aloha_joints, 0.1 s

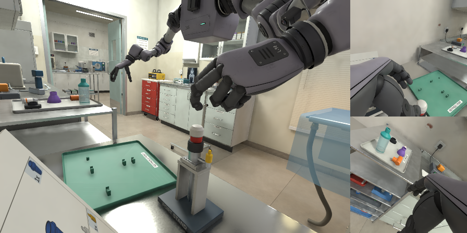R joints -41 61 132 14 -48 51, 344 -388 240, 0 0 -100, 100 0 0, 96, tips 15 -12 123, 26 105 124, 5 106 125, -16 106 122, -40 102 103. L joints 35 51 43 94 -87 -38, 490 555 276, -10 -62 -78, -97 23 -6, 45, tips 15 -17 125, 23 -77 125, 5 -77 125, -11 -40 66, -27 -38 59. Torso joints 626. Base. Camera 735 779 327, -57 -78 -26, -82 57 7
[0.602, 0.884, 0.744, 1.634, -1.516, -0.657, 0.47, 0.015, -0.017, 0.125, 0.023, -0.077, 0.125, 0.005, -0.077, 0.125, -0.011, -0.040, 0.066, -0.027, -0.038, 0.059, -0.717, 1.067, 2.299, 0.244, -0.844, 0.893, 1.00, 0.015, -0.012, 0.123, 0.026, 0.105, 0.124, 0.005, 0.106, 0.125, -0.016, 0.106, 0.122, -0.040, 0.102, 0.103, 0.626, 0.000, 0.000, 0.000]

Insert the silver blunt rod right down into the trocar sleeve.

[0.697, 0.880, 0.644, 1.577, -1.564, -0.695, 0.46, 0.015, -0.017, 0.125, 0.023, -0.077, 0.125, 0.005, -0.077, 0.125, -0.011, -0.040, 0.066, -0.027, -0.038, 0.059, -0.720, 1.071, 2.299, 0.242, -0.842, 0.899, 1.00, 0.015, -0.012, 0.123, 0.026, 0.105, 0.124, 0.005, 0.106, 0.125, -0.016, 0.106, 0.122, -0.040, 0.102, 0.103, 0.626, 0.000, 0.000, 0.000]
